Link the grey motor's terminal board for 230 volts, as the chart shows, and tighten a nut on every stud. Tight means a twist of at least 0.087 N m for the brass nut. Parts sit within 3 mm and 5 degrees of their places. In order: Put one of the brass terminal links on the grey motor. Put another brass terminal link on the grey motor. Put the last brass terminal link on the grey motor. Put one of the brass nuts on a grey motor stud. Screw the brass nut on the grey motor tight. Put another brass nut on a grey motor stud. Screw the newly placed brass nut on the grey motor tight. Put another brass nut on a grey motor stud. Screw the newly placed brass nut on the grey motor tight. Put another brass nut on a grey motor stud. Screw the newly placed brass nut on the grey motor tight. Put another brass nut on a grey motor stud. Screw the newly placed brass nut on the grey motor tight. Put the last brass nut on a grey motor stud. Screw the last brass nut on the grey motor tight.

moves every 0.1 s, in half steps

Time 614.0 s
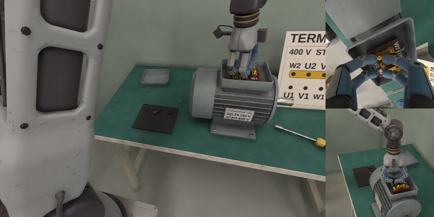C542 R558575371517598499561490578007t519489630i518511631m482511630r482489631e485477309

Rt500504500i500495500m500495500r500505500
Rt500499500i500499500m500495500r500505500
Rm500495500r500505500
Rt500501499i500497498m500499499r500501499
Rt500504498i500494496m500497497r500503497
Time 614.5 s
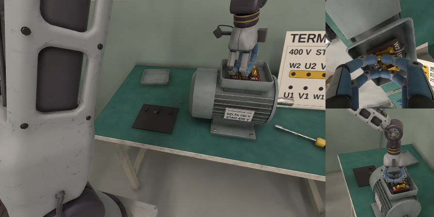C542 R558575371517598500561490578005t519489630i518510631m482507630r482493630e485477309

Ri500493496r500504496
Rt500504498i500493497m500496498
hold
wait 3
R500500500500504500500
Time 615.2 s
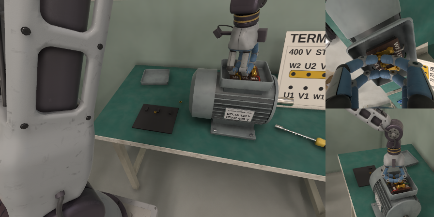C542 R558575371517598500561490578005t519489630i518510631m482506630r482494629e485477309

R501500498500514500500
R499500497501524498500
R497500496504532497500
R495500497505536496500
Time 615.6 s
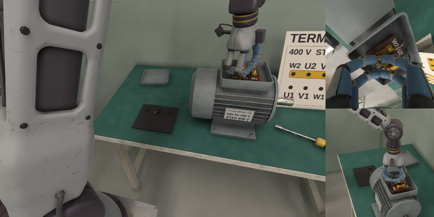C542 R558575370518598498575487565004t519489631i518510631m482506630r482494629e485477309

R495500497503536495500
R495502497503536495500
R495502497504536493500
R495502497503536495500
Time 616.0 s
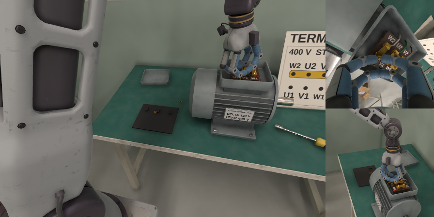C542 R557575369522597495589482542004t519489630i518510632m482506630r482494629e484477309

R495502497502538496500
R494502499499538497500
R494502499498538499500
R493502501500536500500
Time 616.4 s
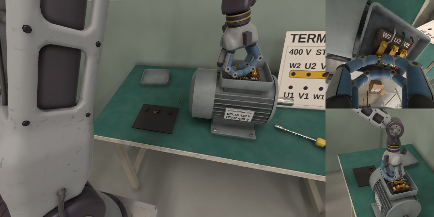C542 R555575369521597489597481515004t519489630i518510632m482506630r482494629e484477311

R493502501500536500500
R495502502500538500500
R495502502500538500500
R495502502500536500500
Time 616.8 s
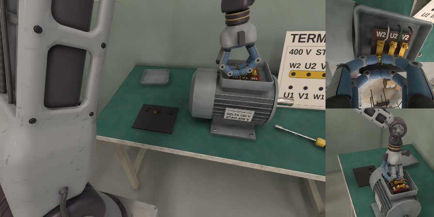C542 R554575369517597484597481488004t519490630i518510632m482506630r482494629e485479313

R494502503500536500500
R495502504500538500500
R495502504500538500500
R495502504499536502500
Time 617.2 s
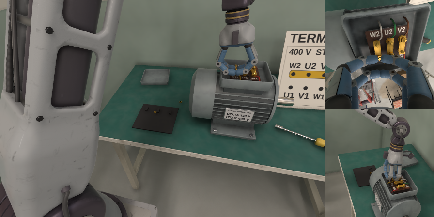C542 R553575369512597480590481461004t519490630i518510632m482506630r482494629e486480315

R495502504499536502500
R495502504501536503500
R495502504505536507500
R497502505509534509500
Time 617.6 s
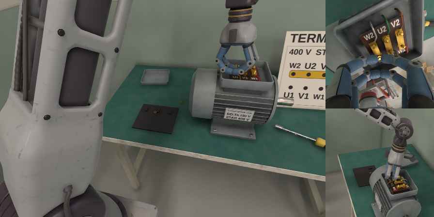C542 R552575370503598480577485438004t519490630i518510632m482506630r482494629e489482317

R498502504509534512500
R498502504511534513500
R498504504514532512500
R498504504511534508500
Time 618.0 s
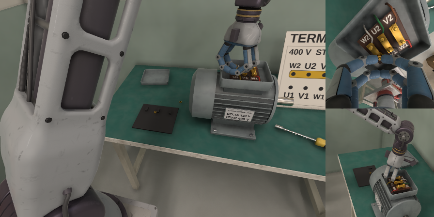C542 R551575371491599489560496420004t519490630i518510631m482506630r482494629e492483315

R498502504508536506500
R497502505508536506500
R497504505511534506500
R498504504513534505500
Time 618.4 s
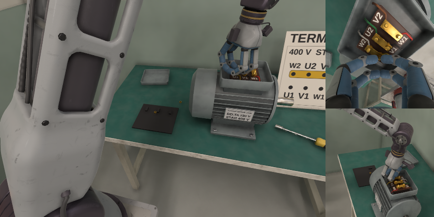C542 R550575372486599499537504407004t519490630i518510631m482506630r482494629e493482313

R498504504515534506500
R498504504515534506500
R500502504516532504500
R499502506514534503500
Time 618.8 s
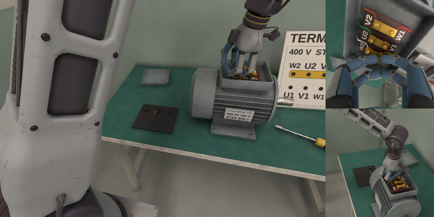C542 R550575373484598513512515402005t519489631i518510630m482506630r482494629e492480309

R499502506511536501500
R499502506506536501500
R498502508503536499500
R500502509500536500500
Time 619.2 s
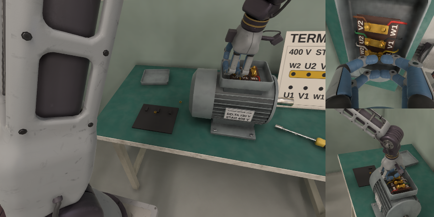C542 R550575374489597521485519403005t519489631i518510630m482506630r482494629e490478306

R500502509500536500500
R500502509500536500500
R501504507500538500500
R501504507500538500500
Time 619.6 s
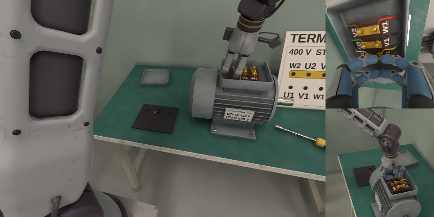C542 R550575375495597523458519411005t519489631i518510630m482506630r482494629e487477305

R501504507500536500500
R501502507502532501500
R501502507502528501500
R502504505500518500500
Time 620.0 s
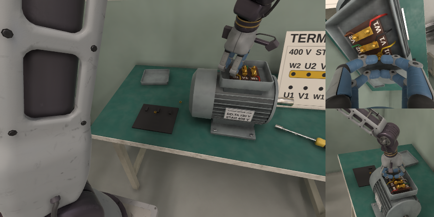C542 R551575376500597524439519423005t519489631i518510630m482506630r482494629e486476305

hold
R501504503500502500500
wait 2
R500500500500500500500
hold
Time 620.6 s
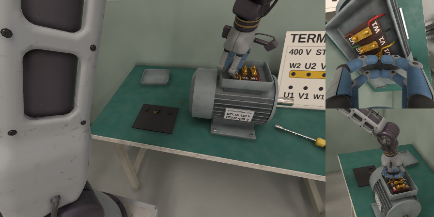C542 R551575376501597523437519424005t519489631i518509631m482506630r482494629e485476305

hold
hold
R500500500
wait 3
Rt500503498i500496499m500498499r500503499
Rt500501500i500499500m500499500r500501500
Rt500499500i500501500m500501500r500499500
hold
Rt500498500i500502500m500501500
Rt500498500i500502500m500501500r500499500
Rt500497500i500504500m500505500r500494500
Rt500499500i500503500
Rm500505501r500495501
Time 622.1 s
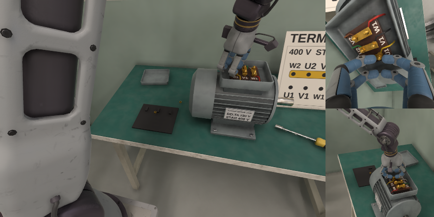C542 R551575376501597523437519424012t519486631i518513631m482511630r482489630e485476305

hold
hold
R500496500500492500500t500500499
R498494499500480500500
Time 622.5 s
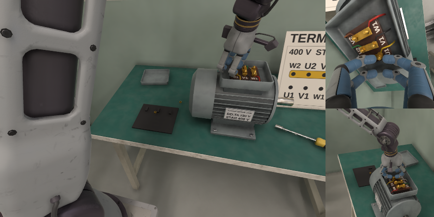C542 R551575376500597523439519423012t519486631i518514631m482513631r482487631e485476305

R497496496500458500500
R498498492500434500500
R498500487500416500500
R498500487497406501500
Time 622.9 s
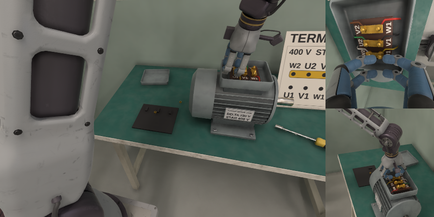C542 R550574374491597521479519404012t519486630i518514631m482514631r482487631e488477306

R502500488482406499500
R506500489469408495500
R505500491469408490500
R505500491474408486500
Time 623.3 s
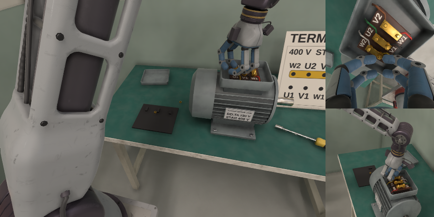C542 R550574371487599495546501411012t519486630i518514631m482514631r482487631e493482313

R505500491475408480500
R506500494478408477500
R509500496489406483500
R512498495498402492500
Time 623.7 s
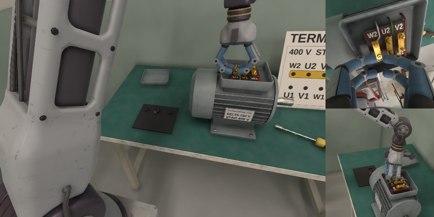C542 R553574369511597480591482462012t519486630i518514631m482514631r482487631e487480315

R514500496499402497500
R514500499499402502500
R515500501499402506500
R513498505498404508500
